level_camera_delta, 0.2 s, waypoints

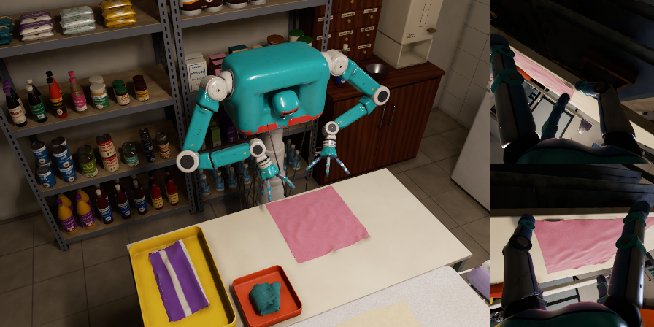R 115 1229 1275, 41 85 -31, 84 -49 -24, 126, tips 0 -73 123, 92 0 112, 0 73 123, -92 0 112. L 357 1282 1437, -12 64 -76, 11 77 63, 16, tips 0 15 123, 96 0 109, 0 -15 123, -96 0 108. Base. Camera 1307, -1 64 76, 100 2 0

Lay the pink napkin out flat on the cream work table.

R530498488502488515500t500500500i504500496m500500500r496500496 L500500500500500500499t500500500i500500500m500500500r500500500 B500500500
